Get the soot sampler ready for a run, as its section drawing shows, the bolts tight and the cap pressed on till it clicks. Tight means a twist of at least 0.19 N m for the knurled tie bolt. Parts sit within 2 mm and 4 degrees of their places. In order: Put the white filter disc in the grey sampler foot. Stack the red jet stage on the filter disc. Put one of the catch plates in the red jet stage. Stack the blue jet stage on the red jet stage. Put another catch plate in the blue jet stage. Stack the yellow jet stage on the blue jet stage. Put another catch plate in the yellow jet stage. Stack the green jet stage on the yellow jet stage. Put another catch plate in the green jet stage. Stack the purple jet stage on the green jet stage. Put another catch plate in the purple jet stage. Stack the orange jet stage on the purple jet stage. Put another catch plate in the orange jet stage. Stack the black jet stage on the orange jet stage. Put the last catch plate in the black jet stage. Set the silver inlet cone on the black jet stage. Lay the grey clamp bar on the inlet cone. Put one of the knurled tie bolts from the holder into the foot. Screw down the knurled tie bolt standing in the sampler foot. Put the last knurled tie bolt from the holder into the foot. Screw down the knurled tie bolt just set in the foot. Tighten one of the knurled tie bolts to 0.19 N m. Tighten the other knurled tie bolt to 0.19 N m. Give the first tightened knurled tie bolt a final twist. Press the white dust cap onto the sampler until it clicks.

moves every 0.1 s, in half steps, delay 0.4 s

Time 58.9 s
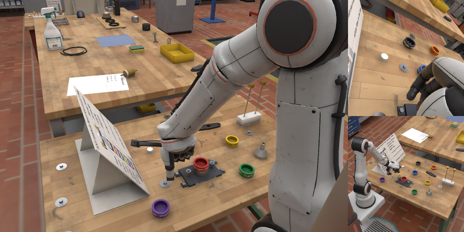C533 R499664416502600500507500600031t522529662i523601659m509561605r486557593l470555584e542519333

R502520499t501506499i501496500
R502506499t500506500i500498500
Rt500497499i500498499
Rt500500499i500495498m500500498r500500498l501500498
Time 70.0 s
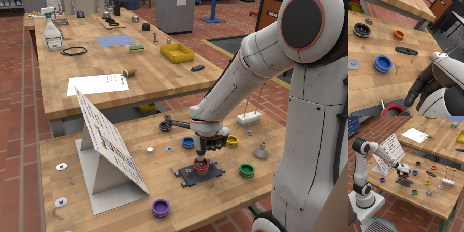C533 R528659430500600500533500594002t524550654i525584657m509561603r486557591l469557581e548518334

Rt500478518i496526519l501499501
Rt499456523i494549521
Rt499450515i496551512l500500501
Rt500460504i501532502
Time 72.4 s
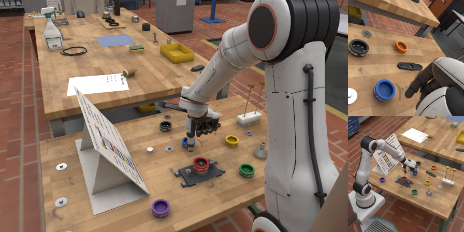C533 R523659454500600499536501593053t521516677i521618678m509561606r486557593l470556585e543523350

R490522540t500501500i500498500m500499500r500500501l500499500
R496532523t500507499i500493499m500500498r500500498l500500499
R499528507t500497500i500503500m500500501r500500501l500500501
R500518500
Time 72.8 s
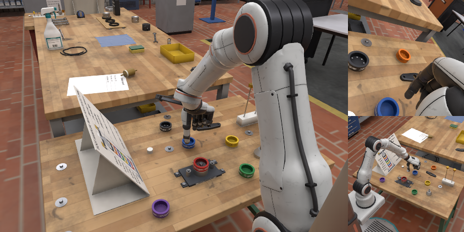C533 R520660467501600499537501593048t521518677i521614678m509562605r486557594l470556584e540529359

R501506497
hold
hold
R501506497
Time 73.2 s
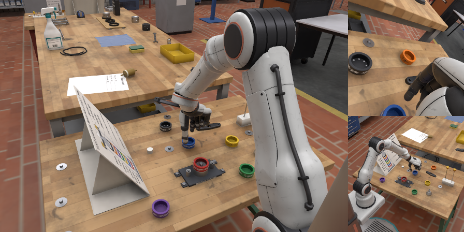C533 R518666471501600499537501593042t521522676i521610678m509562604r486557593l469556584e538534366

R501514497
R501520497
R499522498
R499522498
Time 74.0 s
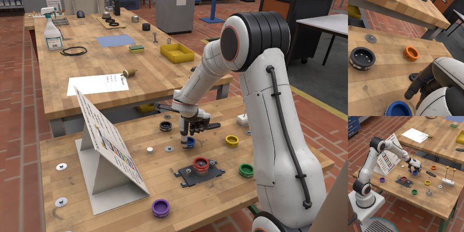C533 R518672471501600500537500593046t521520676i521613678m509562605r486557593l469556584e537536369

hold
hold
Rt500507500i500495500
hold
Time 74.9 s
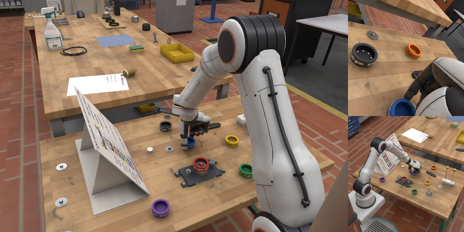C533 R518675471501600500537500593038t521526676i521609678m509562605r486557593l469556584e536537371

Rt499500500i499500500
Rt500505499i500496499m500500499r500500499l501500499
Rt501511499i501491499m500500496r500500496l501501496
Rt501513498i501488498m500500495
Ri501489498m500500495r500500496l501501496
Rt501513498i502487498m500500496r500500496l501501497
Ri502488498m500500496r500501496l501501497
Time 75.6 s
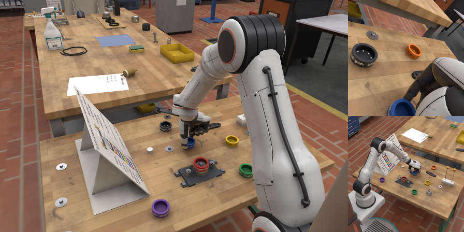C533 R518675471501600500537500593034t521528677i521604678m509562605r486557593l469556584e536537371

Rm500500496r500501496l500501497
Ri501488498m500500496r500501496l500501497
Rm500500496r500501496l500501497
R501496497m500500496r500501496l500501497
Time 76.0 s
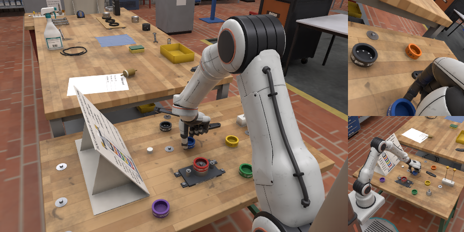C533 R518675471501600500537500593031t521530676i521603678m509562599r486557588l470557579e536537371

R501490497m500501496l500501497
R503478496r499502498
R503466496
R503454494500498500500
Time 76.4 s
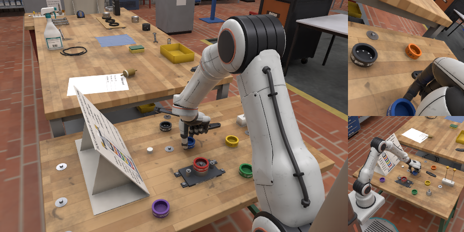C533 R518675471501600500537500593031t521530677i522603678m509562594r486558583l469559575e536537371

R503442489
R506438478
R509444463498498501500
R513458449
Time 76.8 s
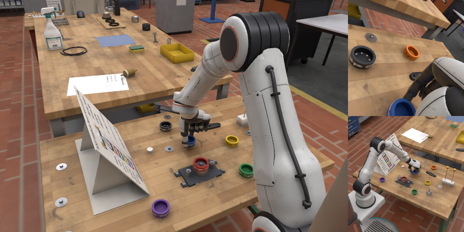C533 R518671471501600500537500593032t521530677i522603678m509563590r486560580l469560572e537535368

R515474439500498500500m500501499r500501499
R517488431
R518494429
R516494430
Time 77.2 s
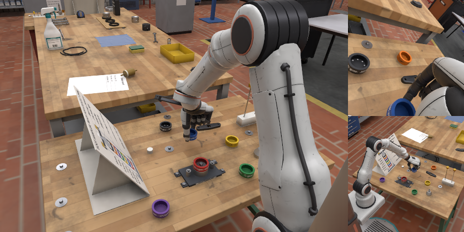C533 R519659466501600500536500593032t521530677i522603678m509563590r486560580l469560572e540529359

R516496430497498499500
R516500434
R516504434
R515508439
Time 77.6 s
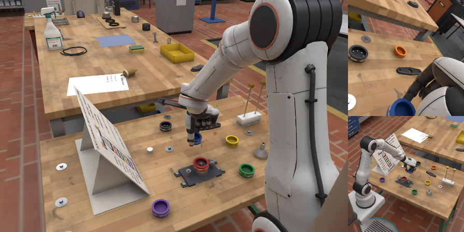C533 R523656452500600501535499594032t521530677i522603678m509564589r486561580l469560572e544522348

R511514453
R508518468
R505514481
R503506489
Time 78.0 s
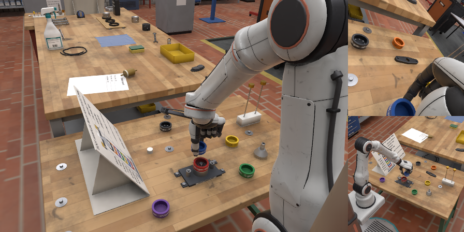C533 R526655438501600501534499594032t521530677i522603678m509564589r486561580l469560572e547519337

R503500496498500501500
R502498499
hold
hold
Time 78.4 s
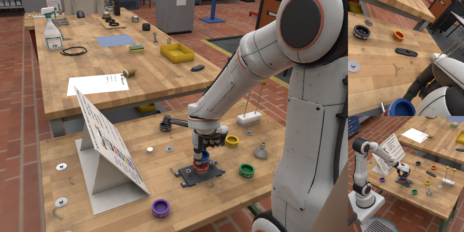C533 R528659430501600500534499594032t521530677i522603678m509564589r486561580l469560572e548518334

R502502499
R503506496
R503508496
R502506499
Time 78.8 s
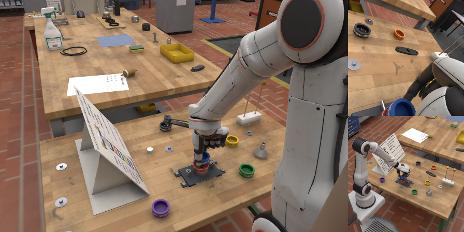C533 R528659430500600500534500594032t521530677i522603678m509564589r486561580l469560572e548518334

R502504499
R502502499
R502502499
R502504499
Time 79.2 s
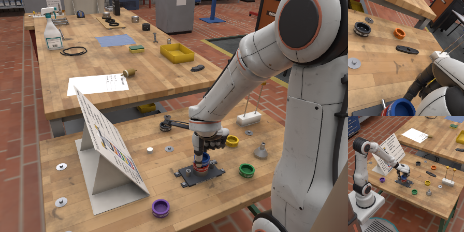C533 R528660429500600499534500594032t521530677i522603678m509564589r486561580l469560572e548518335

R502504499
R502504499
R502506499
R502506499
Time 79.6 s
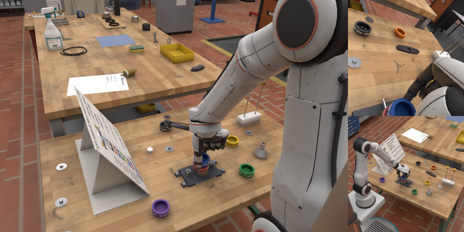C533 R528661429500600500534500594032t522530677i522603678m509564589r486561580l469560572e548518336

hold
hold
Rt500507499i501494499
Rt499500500i500499500
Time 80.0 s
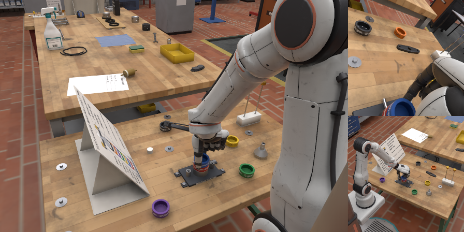C533 R528662430500600500534500594032t522530677i522603678m509564589r486561580l469560572e547518336

Rt500499500i500501500
Rt500498500i500502500
Rt500498500i500502500
Rt500497500i500503500
Rt500494500i500506500m500498506r500500504l501497503
Rt500495500i500505500m500497510r500499506l500498504
Rt500497500m500497511r500495507l501497508
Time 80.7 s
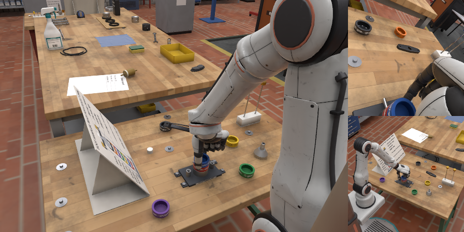C533 R528662429500600499534500594035t522528677i522605678m509564589r486561580l469560572e547519337

Rm500500509r500497508l500500505
Rm500501506r500500505l501499503
Rm500501504r500501505l500500502
Rr500500503l500500502
Rm500500501l500500502
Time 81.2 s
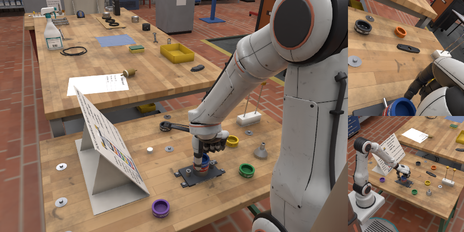C533 R528663429500600499534500594042t521522677i522610678m509561598r486559585l469557577e547519337

Rr500499502l501500502
R502494499r500500501l501500502
R501486497l501500502
R499474498l500499502
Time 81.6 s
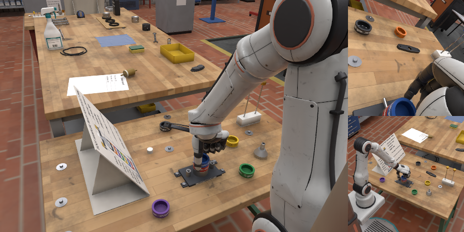C533 R528663429500600499534500594043t521522677i522611678m509562605r486558592l469556581e547519337

R500462500
R501460502
R502470499
R502482499l501500500
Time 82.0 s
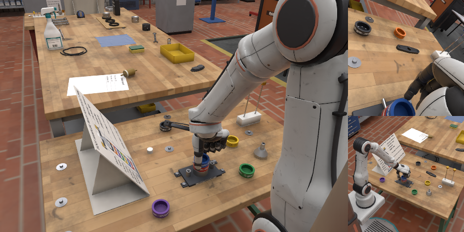C533 R528661429500600500534500594043t521522677i522611678m509562605r486557594l470556584e548518336

R502492499
hold
hold
hold
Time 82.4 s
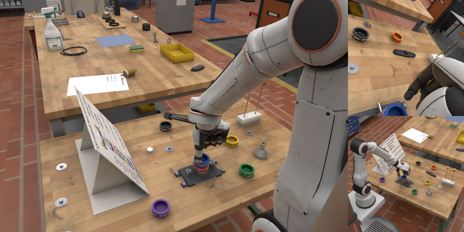C533 R528653429500600500534500594043t521522677i522611678m509562605r486557594l469555585e550517330

Ri500501500
Rt500496501i500506501
Rt500485502i500516502
Rt500472500i500529500
Rt500470498i500529498
Rt500479497i500517497
Rt500489498i500509498
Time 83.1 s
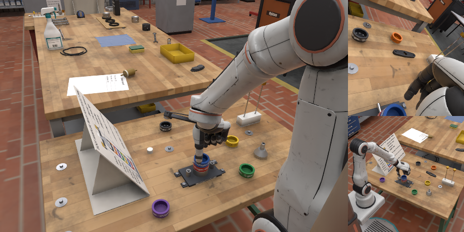C533 R528653429500600500534500594045t521521677i521612678m509562605r486557594l470555585e550517329

Rt500496499
hold
hold
hold
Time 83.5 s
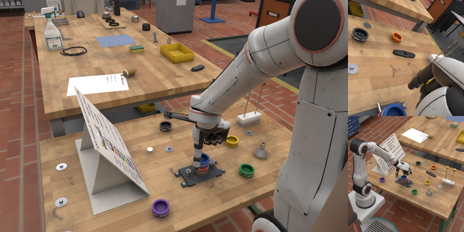C533 R528653429500600500534500594093t521488676i521645677m509562605r486557594l470555585e550517329

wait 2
R500498500t500505501i500496501
R496498505t500510501i500488502
R488498511500498500500t500515501i500483502
R479498523t500513500i500486500
R468498534500498500500t500512500i500489500
R461498542500498500500t500513500i500489500
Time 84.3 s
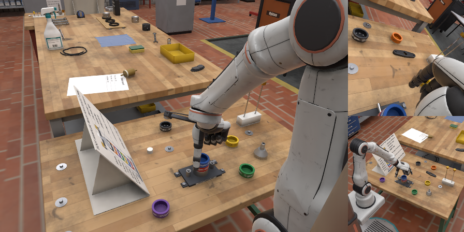C533 R528653430500600500534500594095t521487676i521646677m509562605r486557594l470555585e550517329

R459498546t500514500i500487500
R457500547501496502500t500512500i500488500
R457504547t500510499i500488493
R462510546503496501500t500509493i501488484
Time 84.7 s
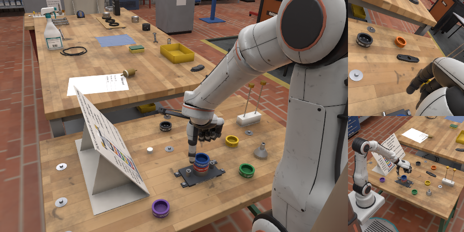C533 R522653435501600499533501595069t521504677i521627678m509562605r486557594l470555585e548518333

R462516546503496501500t500510486i502488480
R461522545503496501500t500507486i502491486
R462524544501496502500t500502493i502490494
R466528542501496502500t501505491i501490499
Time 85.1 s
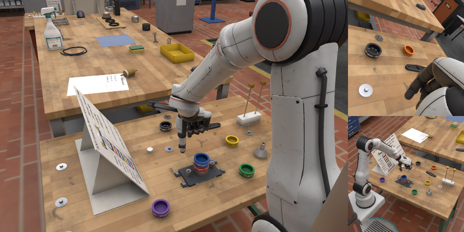C533 R513654446501600499531501595045t522519676i521609674m509562605r486557594l470555585e543521343

R468532541503496501500t502511493i501489500
R471538534t502511494i500494500
R477546529503498501500t502509498i501495500
R488550516t501505499
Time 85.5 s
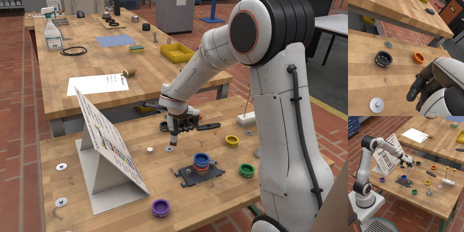C533 R504659456501600499528501596029t522528662i524596657m509562605r486557594l470555585e537526353

R496550505t500506499
R500536500t500498499i500498499
R502520499t500501499i500496498m500500498r500500498l500500498
R502506499t500503500i500500499m500500501r500500501l500500499
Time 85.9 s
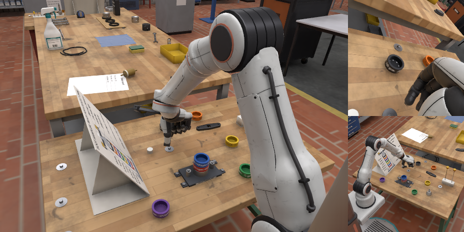C533 R499669463501600499526501597013t524540655i525587657m509562605r486557594l470555585e531533363

R502500499t500503500i500499500m500500501r499500500
Rt501506499i501497499m500500498r500500497l500501498
Rt500501500i500501500m500500501r500500501l500500501
Rt500502501r500500501
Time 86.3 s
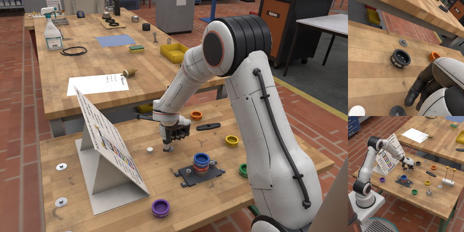C533 R498676463501600499526500597009t524542654i525584656m509562604r486557593l470555584e529537367

R502502499i499503501r500500502
R502506499
R502508499
R502508499
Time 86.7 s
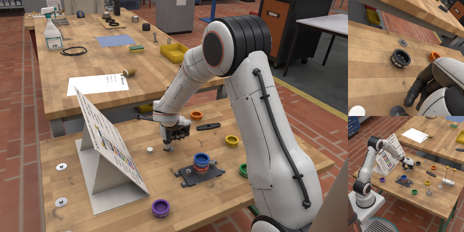C533 R498676463501600500526500597004t525547654i526584656m509561604r486557593l470556583e529537367

R502510499
R502510499
R502508499
R502506499
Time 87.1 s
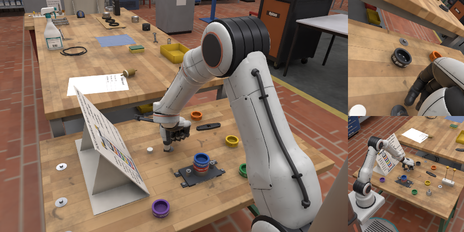C533 R498678463501600500526500597005t524547655i525586656m509561606r486557594l469555585e529538368

R502506499
hold
R501502497
hold
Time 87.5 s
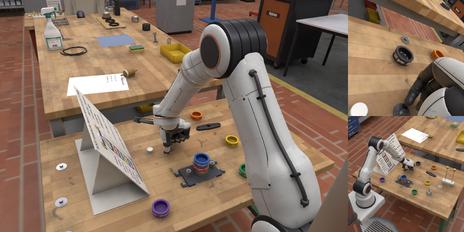C533 R498680463501600500526500597005t524547655i525586656m509561606r486557594l469555585e528539369

R501502497
hold
R502500499
hold
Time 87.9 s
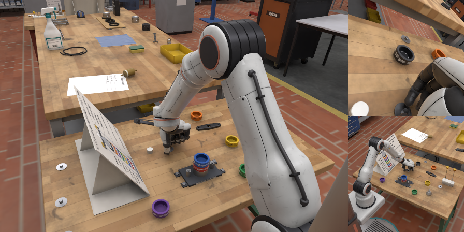C533 R498681463501600500526500597005t524547655i525586656m509561606r486557594l469555585e528540370

hold
Rt500506499i501495500
hold
Rt500505500i500495500
Rt500503500i500495500
Rt500499499i500499499m500500499
